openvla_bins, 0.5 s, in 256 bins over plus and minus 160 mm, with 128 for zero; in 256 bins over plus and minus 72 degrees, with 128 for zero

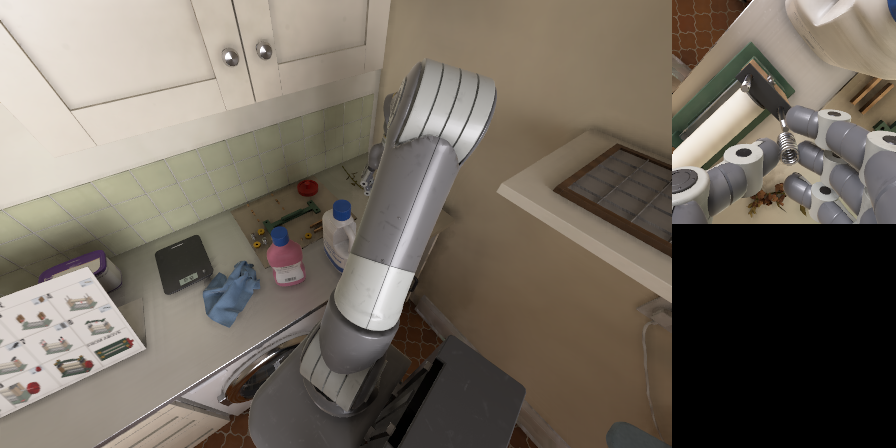R 141 -117 887, -10 63 77, -97 -25 8, 11, tips 0 -15 175, 30 10 176, 0 19 179, -30 11 176. Base. Head -49 49. Camera 861, 0 -65 -76

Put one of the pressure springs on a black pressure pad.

130 134 133 128 128 128 0 128 127 129 128 129 129 128 128 128 128 129 129 128 128 128 128 128
